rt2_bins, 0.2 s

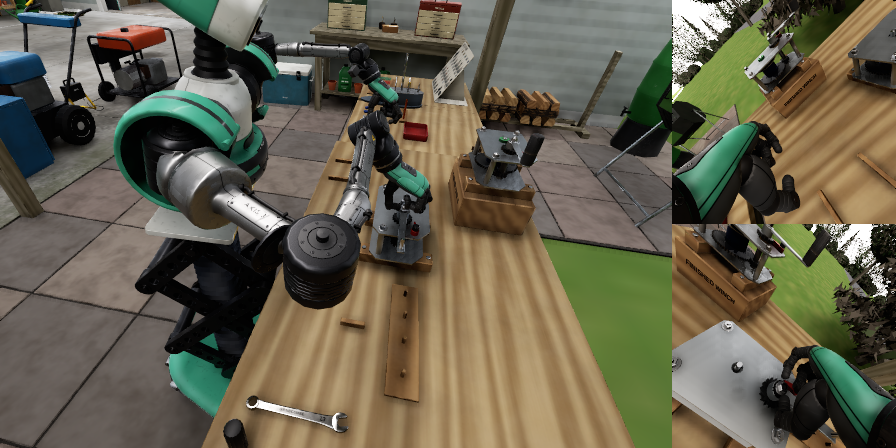R 458 -71 993, 0 0 -100, 100 -8 0, 11, tips 13 29 106, 23 65 108, 6 44 75, -10 42 67, -21 41 60. L 445 375 1023, 0 0 -100, -94 34 0, 21, tips 17 -22 107, 17 -72 108, 6 -44 74, -10 -40 66, -22 -39 59. Base. Camera 283 -702 1447, 2 78 -62, 100 1 5

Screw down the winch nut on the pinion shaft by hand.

0 128 128 128 128 128 128 241 126 130 128 131 125 128 128 128 128 128 128 128 128 128 128 128 128 128 128 128 128 200 128 128 128 128 128 128 128 128 128 128 128 128 128 128 128 128 128 128
